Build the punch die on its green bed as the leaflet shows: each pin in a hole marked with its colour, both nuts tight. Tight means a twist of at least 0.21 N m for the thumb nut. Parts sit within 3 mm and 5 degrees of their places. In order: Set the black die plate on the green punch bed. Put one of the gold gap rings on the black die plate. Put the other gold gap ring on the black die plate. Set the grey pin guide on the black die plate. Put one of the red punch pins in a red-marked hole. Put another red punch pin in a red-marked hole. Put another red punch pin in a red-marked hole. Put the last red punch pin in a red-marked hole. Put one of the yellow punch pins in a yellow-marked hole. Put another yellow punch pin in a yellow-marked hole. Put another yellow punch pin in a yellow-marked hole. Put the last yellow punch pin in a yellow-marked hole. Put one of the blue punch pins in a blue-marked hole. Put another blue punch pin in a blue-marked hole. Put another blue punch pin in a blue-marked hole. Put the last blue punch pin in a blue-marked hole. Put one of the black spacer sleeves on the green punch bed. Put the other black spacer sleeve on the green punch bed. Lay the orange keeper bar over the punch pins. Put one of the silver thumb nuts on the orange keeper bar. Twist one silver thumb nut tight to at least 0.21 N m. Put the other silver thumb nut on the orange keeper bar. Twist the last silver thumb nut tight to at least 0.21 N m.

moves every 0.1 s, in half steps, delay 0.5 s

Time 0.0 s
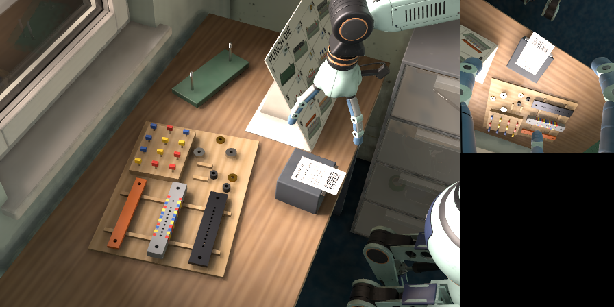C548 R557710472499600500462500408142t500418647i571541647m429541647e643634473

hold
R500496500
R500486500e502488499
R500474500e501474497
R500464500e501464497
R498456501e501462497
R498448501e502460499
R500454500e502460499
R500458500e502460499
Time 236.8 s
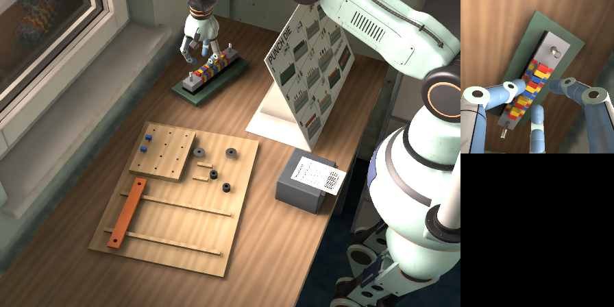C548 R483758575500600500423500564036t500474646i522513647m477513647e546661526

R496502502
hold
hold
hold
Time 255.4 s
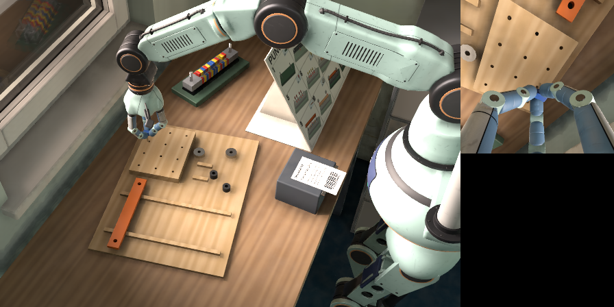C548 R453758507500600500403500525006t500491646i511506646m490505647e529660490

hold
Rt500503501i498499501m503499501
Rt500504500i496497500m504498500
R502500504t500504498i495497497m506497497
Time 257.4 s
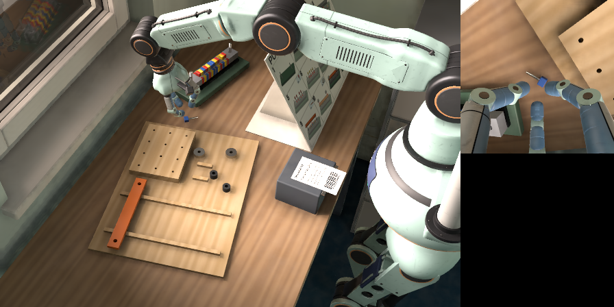C548 R472768537527596506406528480023t500480646i517510647m483510647e530676505

R502508499500498500500
R504510500500496500500
R504510500500496500500
R504510500500496500500
R503510501500496500500
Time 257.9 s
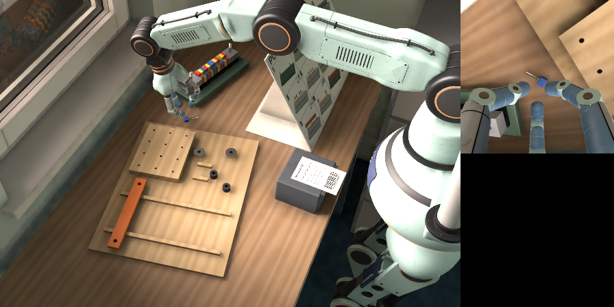C548 R472768537527596506406527480023t500480646i517510647m483510647e530677505

R503510501500496500500
R504512500
R504512500
R503512501
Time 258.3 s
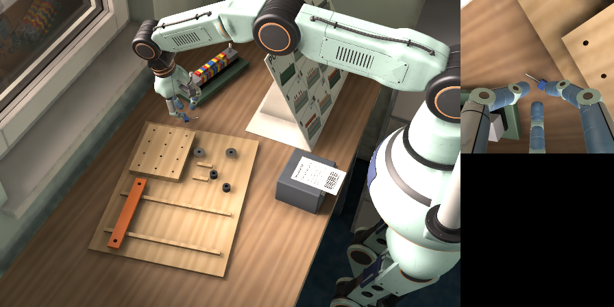C548 R472771537527596506407528477023t500480646i517510647m483510647e530677505

R503510501
R503510501
R503510501
R503510501
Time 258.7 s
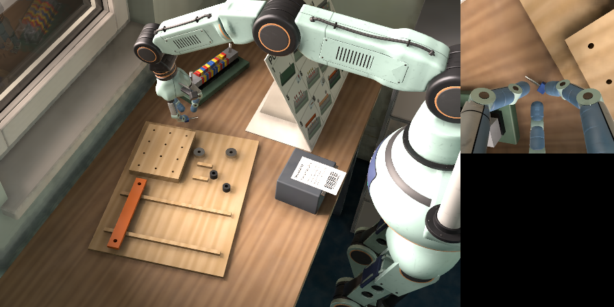C548 R473773537527596507407528475023t500480646i517510647m483510647e530677505

R503510501
R502510499
hold
R500502500
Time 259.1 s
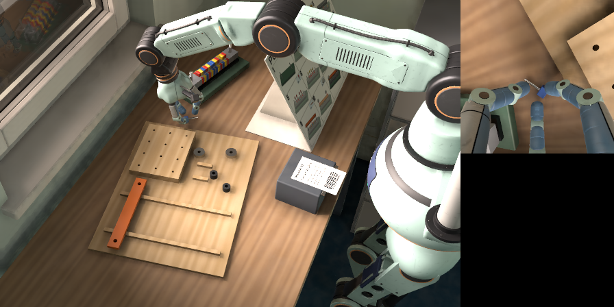C548 R474775537527596507407528475023t500480646i517510647m483510647e530678505

hold
hold
hold
Rt500504500i496497500m504498500
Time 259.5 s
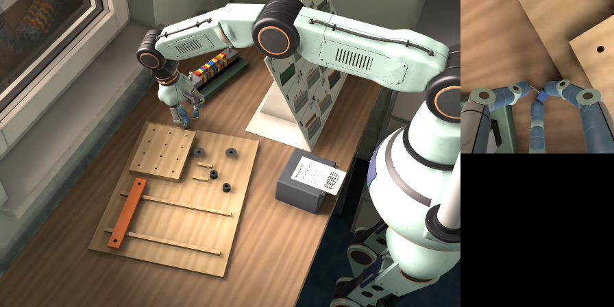C548 R474777537527596507407528475023t500480646i517510647m483510647e530679505

hold
Rt500504500i496497500m504498500
Rt500504500i499500500m501500500
Rt500504500
Rt500504500
Rt500504500
Rt500504500
Rt500504500
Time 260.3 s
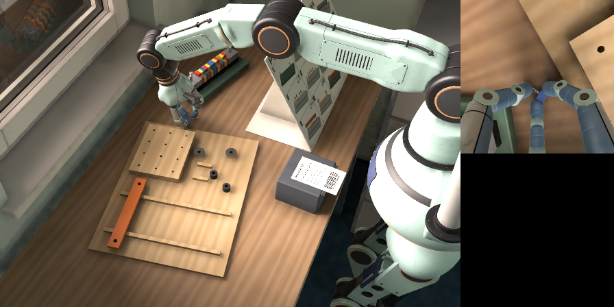C548 R474777537527596507407528475017t500484646i515508647m485508647e530679505

Rt500505500
Rt500505500
Rt500502499i494497498m505497498
Rt500503496i490495495m510495495
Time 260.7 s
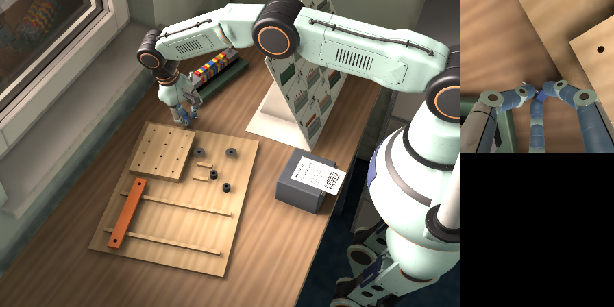C548 R474777537527596507407528475014t500489646i515508647m485508647e530679505

Rt500503497
hold
Rt500501500
hold
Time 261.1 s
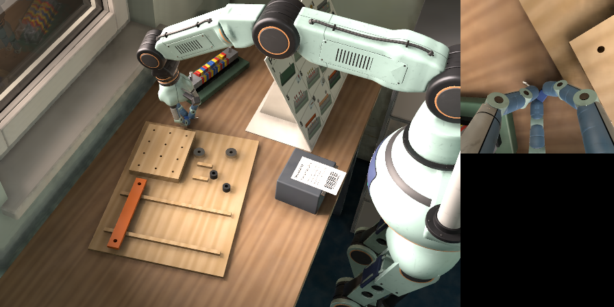C548 R474777537527596507407528475011t500494647i515508647m485508647e530679505

hold
Rt500501499
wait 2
R500496500
R500492500
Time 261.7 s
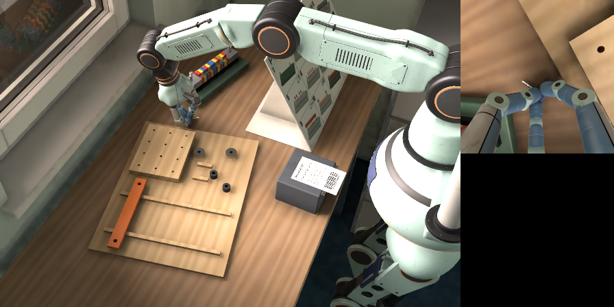C548 R474777537527596507407528475006t500497644i514505646m486506646e530679505

R500488500
R500488500
R500482500
R500478500
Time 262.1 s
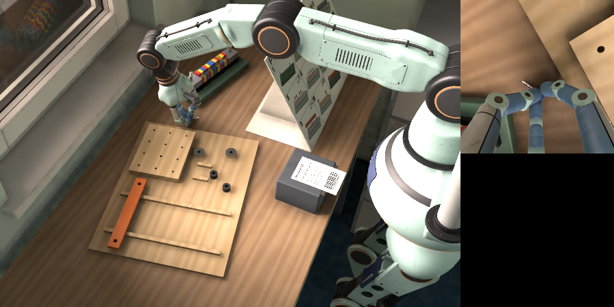C548 R474777537527596507407528475005t500497643i514505646m486506646e530679505

R500476500
R500478500
R500476500
R500478500
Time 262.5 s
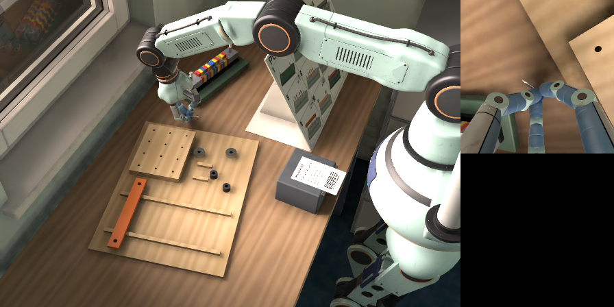C548 R474775537527596507407527475003t500497643i512504645m488505645e530677505

hold
R500496500
hold
hold
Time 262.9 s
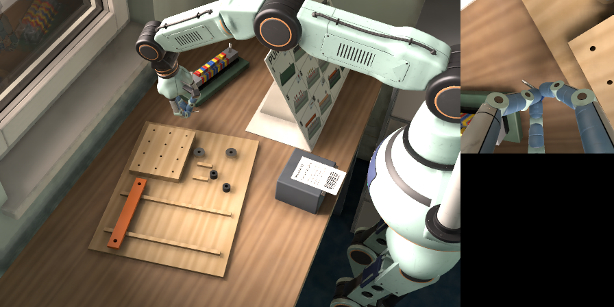C548 R474770537526596507407527475003t500497643i512504645m488505645e531673505

R491482491502504508500
R482468480503508519500
R473466467505510527500
R467474459504512529500
R462482459504514532500
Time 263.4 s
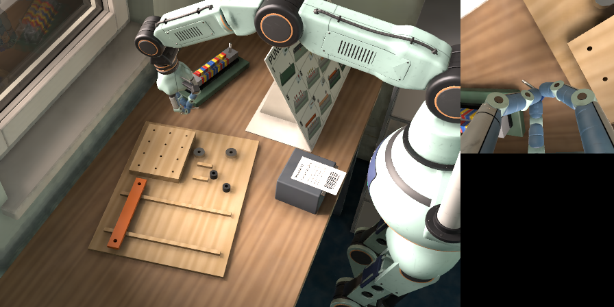C548 R474767537527596507407528475003t500497643i512504645m488505645e531671505

R463488461502516533500
R466492462502514533500
R467494463502514533500
R467496463500514534500
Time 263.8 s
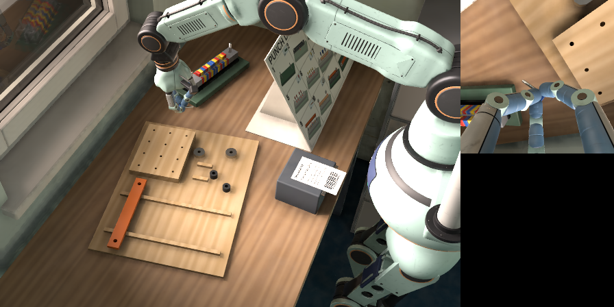C548 R470762533515598508403517480003t500497643i512504645m488505645e533660502

R466496462499514537500
R467498463498514535500
R467502461498514535500
R466504462497512533500
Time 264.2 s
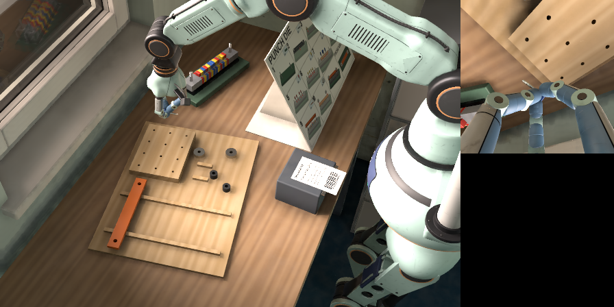C548 R462760525492599510401493491003t500497643i512504645m488505645e535649497

R464506463497512533500
R470508469496510527500
R480506476496504518500
R492502489498502508500
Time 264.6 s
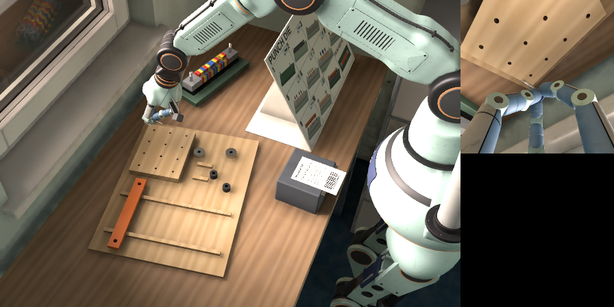C548 R454759517468594512405468502003t500497643i512504645m488505645e537643493

hold
hold
hold
hold
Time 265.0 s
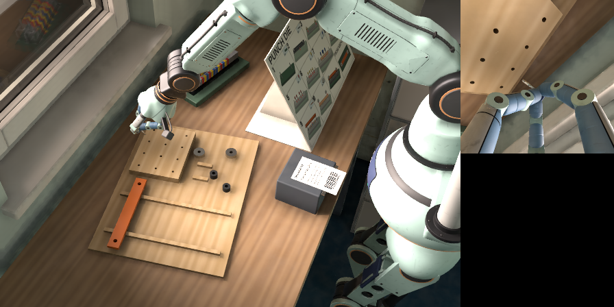C548 R446760509449585514416448511003t500497643i512504645m488505645e536643489

hold
R502500499
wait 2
R491506500501502497500
R482514492496504493500
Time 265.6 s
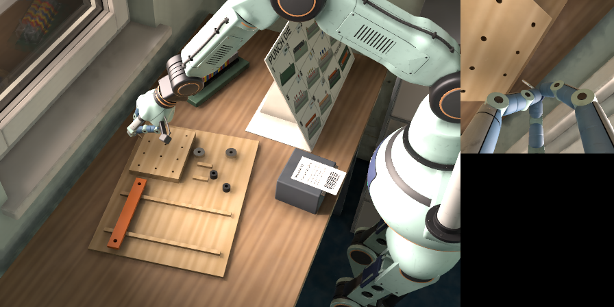C548 R445760507446583513417445512003t500497643i512504645m488505645e535643488

R478518485494504489500
R478516485494504489500
R480512488494504489500
R482512487493502492500
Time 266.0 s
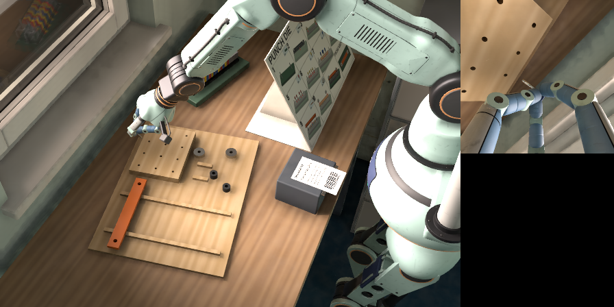C548 R445760507446583513417445512003t500497643i512504645m488505645e535643488

R488508491495502496500
hold
R500500500
hold
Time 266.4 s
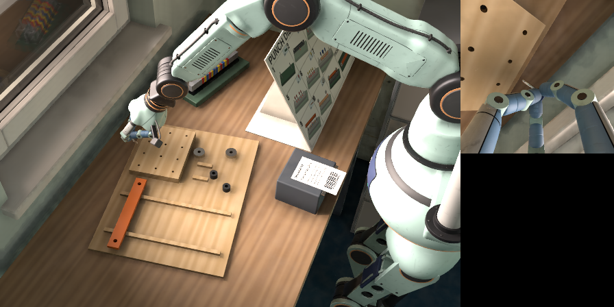C548 R441763505452587512414451516003t500497643i512504645m488505645e533649487

R500502500
R502506499
R503508496
R503510496
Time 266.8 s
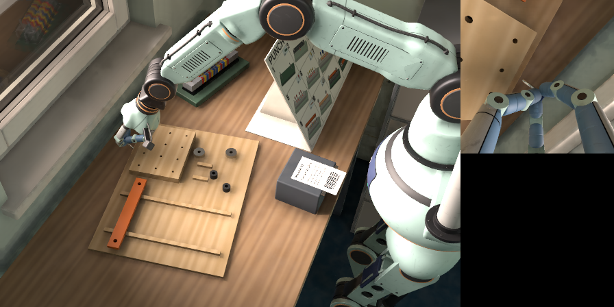C548 R438765503456589510413455519003t500497643i512504645m488505645e531652486

R504510498
R504512498
R504512498
R504510498
R504506500
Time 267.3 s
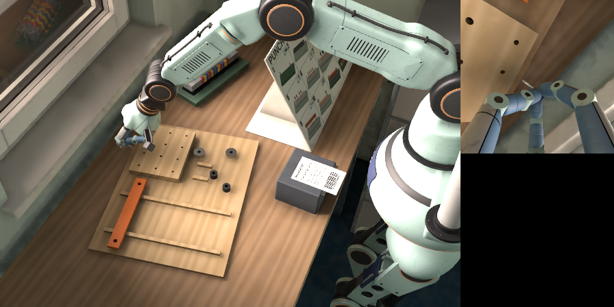C548 R439766503456589510413455519003t500497643i512504645m488505645e531653486

R506502499
R508498498
R508494498
R508494498
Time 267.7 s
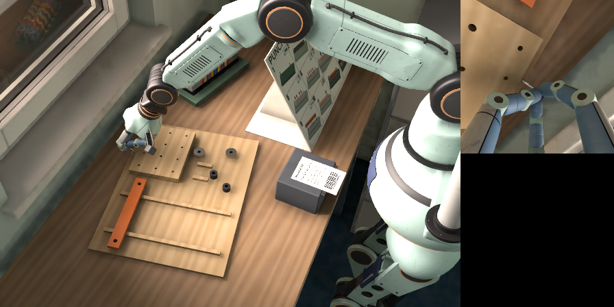C548 R439768502456589510413455519003t500497643i512504645m488505645e530654486

R509494500
R500500500
hold
hold
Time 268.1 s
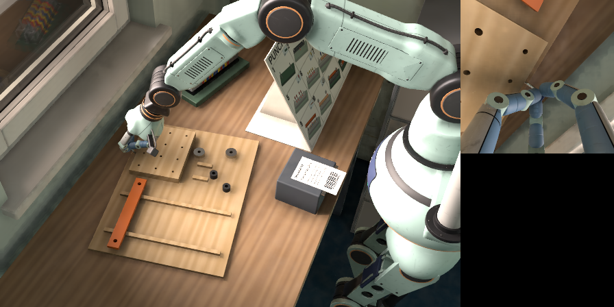C548 R441769502456589510413455519003t500497643i512504645m488505645e530653486

hold
hold
hold
hold
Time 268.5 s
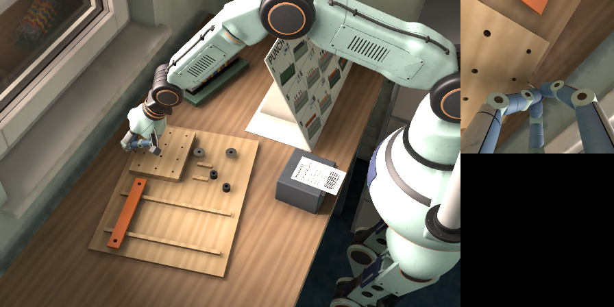C548 R442768502456589510413455519003t500497643i512505645m488505645e531652486

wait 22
R494492501
R488484502
R492474502503494496500
R500468500505486493500
R504474498506478490500
R507488496507474487500
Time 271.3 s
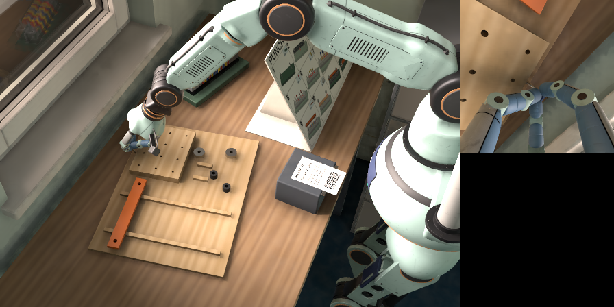C548 R442768502456589510413455519003t500497643i512505645m488505645e531652486

R509498495509472486500
R510498493509472486500
R511498492509474486500
R513498491509474486500
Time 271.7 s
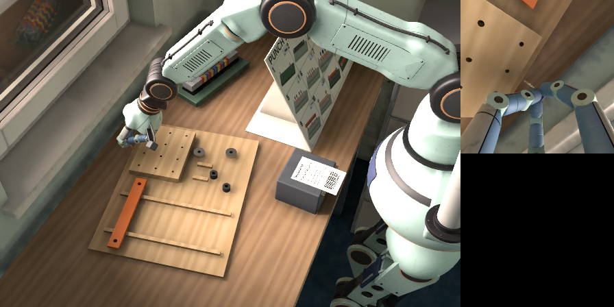C548 R440763502458590509411457514003t500497643i512505645m488505645e532650486

R515500490509472486500
R515500490509472486500
R515500490509472486500
R515500490509472486500
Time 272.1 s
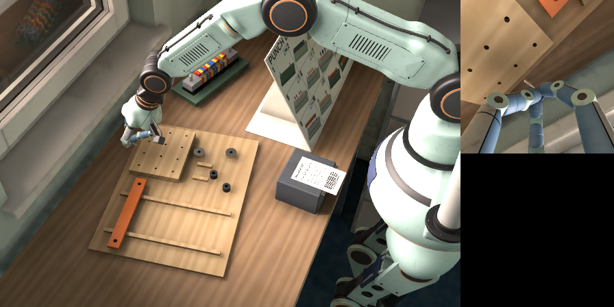C548 R442762501465593507406465493003t500497643i512505645m488505645e532650486

R517502489509472486500
R517502489509472486500
R517502489509472486500
R517504489509472486500
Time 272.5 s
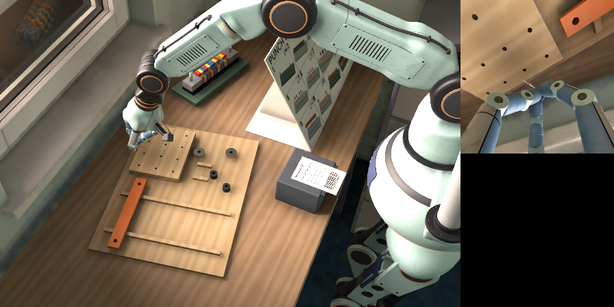C548 R445761499473596507407476471003t500497643i512505645m488505645e532650485

R518504488510474485500
R517504486510474485500
R516504487509472488500
R517506489509472486500
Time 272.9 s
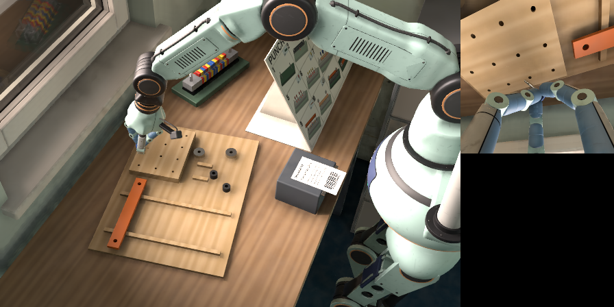C548 R449762496481598509414488451003t500497643i512505645m488505645e531650483

R517504489509472486500
R517506489509472486500
R517506489509474486500
R515506490509474486500
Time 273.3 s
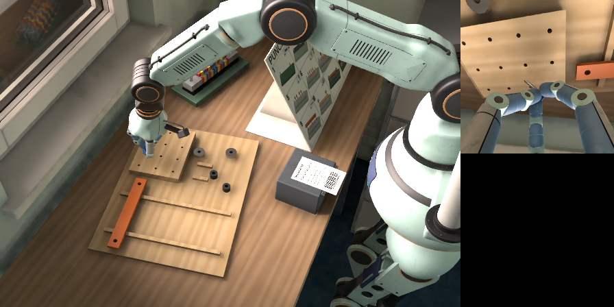C548 R453763494489599513425500434003t500497643i512505645m488505645e531651480

R514506488509472486500
R512508489509472486500
R513508491509472486500
R511508492509472486500
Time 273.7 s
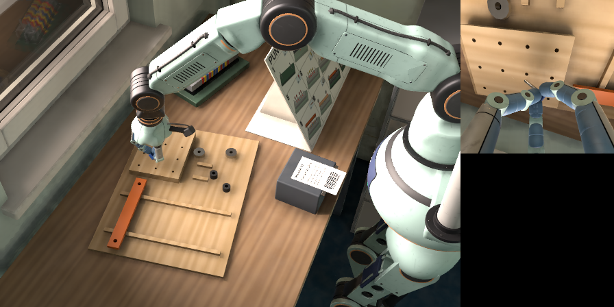C548 R457764492495598518441512420003t500497643i512505645m488505645e530651477

R510506493511472487500
R508506493509474488500
R506504494505484493500
hold
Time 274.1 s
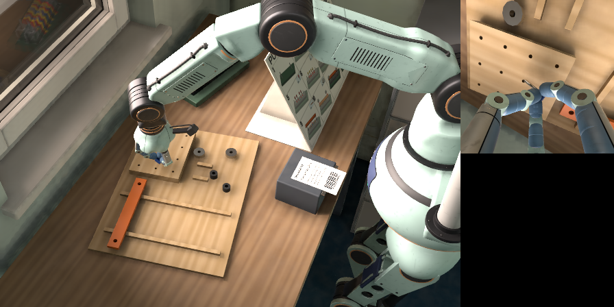C548 R460765490500597523458521412003t500497643i512505645m488505645e529653474

hold
hold
hold
R501504502
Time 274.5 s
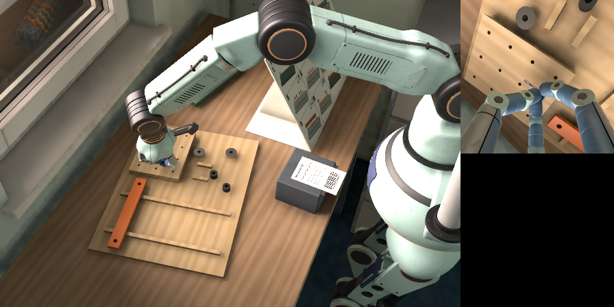C548 R463767488504595531482531407003t500497643i512505645m488505645e529655471

R501508502
R500510500
R500510500
R500510500
R500508500
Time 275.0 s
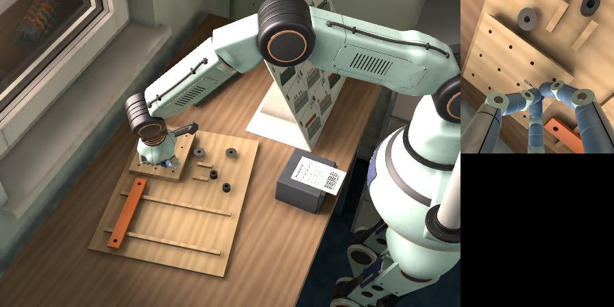C548 R463767488505595532485532407003t500497643i512505645m488505645e529655470

R500504500
R500502500
hold
hold
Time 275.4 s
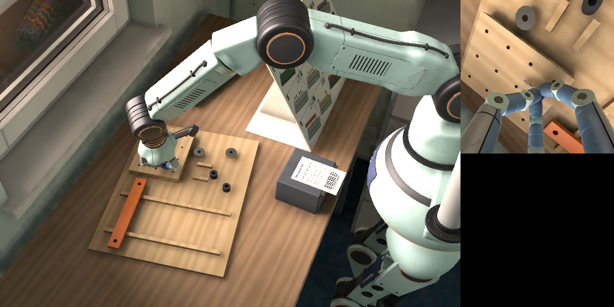C548 R463769488505595532485532407003t500497643i512505645m488505645e528656470

hold
hold
hold
hold
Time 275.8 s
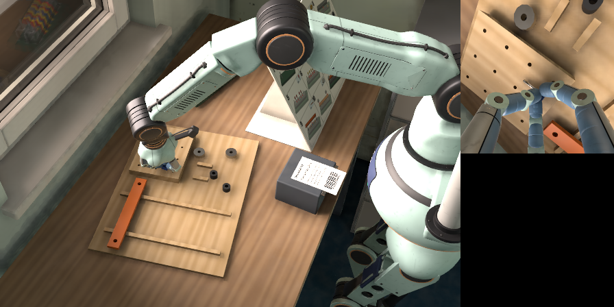C548 R463770488505595532484532407003t500497643i512504645m488505645e528657470

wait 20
Rt500496501i496500498m504500498
Rt500488503i501503500m499503500
Rt500484503i504505501m495505501
Rt500487502i505506501m495506502
Ri505505502m495504502
Ri503502501m498502501
Ri501500500
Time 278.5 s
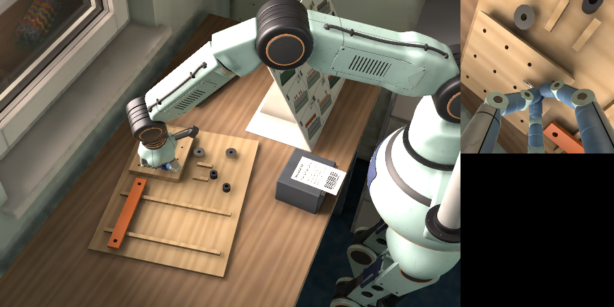C548 R463770488505595532484532407004t500496644i512504645m488505645e528657470

hold
hold
R499498498504500498500
R499492494514500497500
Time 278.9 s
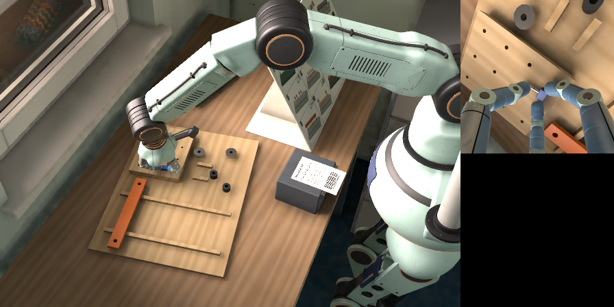C548 R463770488505595532484532407024t500480646i517510647m483510647e528657470

R498488488527500495500
R498488483533500494500
R497488481536500494500
R496490484536500494500
R497494486536500494500
R497498486536500494500
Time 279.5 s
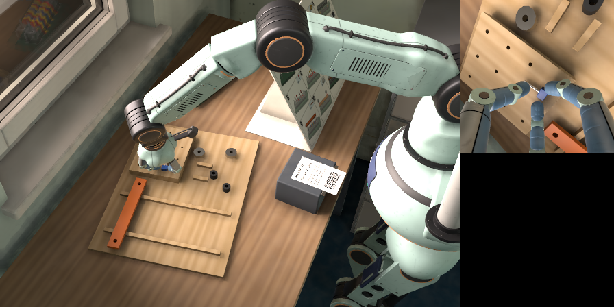C548 R463769487506593536485537408024t500480646i517510646m483510647e528658469

R497500486533500494500
R499500489520500496500
hold
hold
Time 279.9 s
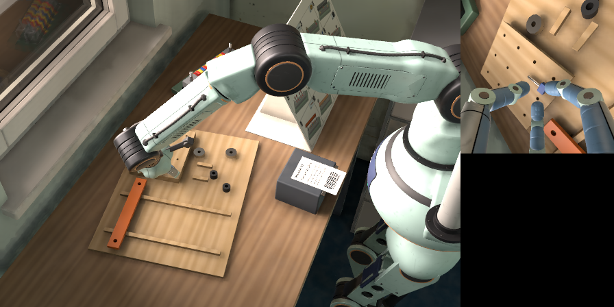C548 R462766485510581558487558420024t500480646i517510646m483510647e526665459

hold
R500502500500498500500
R500504504500494500500
R502506508500488500500
